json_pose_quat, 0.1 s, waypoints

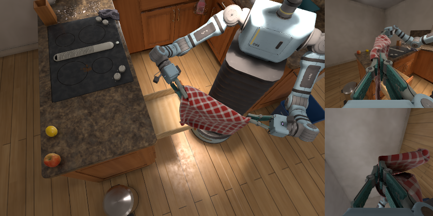R 522 -252 1284, 48 84 -26, -16 -20 -97, 2. L 480 50 1247, 17 -98 -5, -98 -17 0, 3. Camera 923 -159 1970, -39 -20 -90, -45 89 0
{"right": {"position": [0.522, -0.252, 1.284], "rotation": [0.592, -0.762, 0.218, -0.147], "gripper": 0.002}, "left": {"position": [0.480, 0.050, 1.247], "rotation": [0.442, 0.554, -0.468, 0.529], "gripper": 0.003}}

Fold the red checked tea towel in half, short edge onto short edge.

{"right": {"position": [0.521, -0.253, 1.284], "rotation": [0.598, -0.757, 0.220, -0.144], "gripper": 0.000}, "left": {"position": [0.479, 0.050, 1.248], "rotation": [0.445, 0.553, -0.468, 0.527], "gripper": 0.000}}
